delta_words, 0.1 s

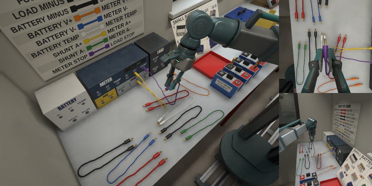R 93 454 380, -30 93 -23, -62 0 79, 11. Base. Camera 700, -5 80 60, 100 6 0

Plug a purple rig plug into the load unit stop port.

R right 52 up 4 away 27 cw 14 close 11 B500500500
